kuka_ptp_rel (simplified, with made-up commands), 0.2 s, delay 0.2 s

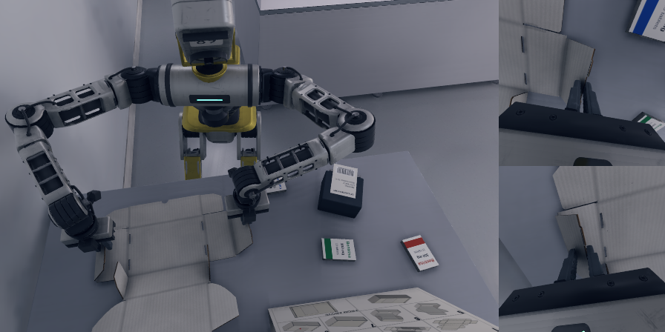R joints 103 52 -106 92 -83 85 -153, 481 -286 67, 0 -1 -100, -19 98 -1, 20. L joints 108 33 -109 109 102 -77 83, 405 108 68, 0 0 -100, -19 98 0, 7. Torso joints 288. Base. Camera 787 102 887, -57 2 -82, 1 100 1

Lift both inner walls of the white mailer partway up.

R: PTP_REL {A1 0.07, A2 -0.10, A3 0.07, A4 -0.13, A5 0.09, A6 0.22, A7 -0.31}
R: GRIP(8.9)
L: GRIP(0.0)
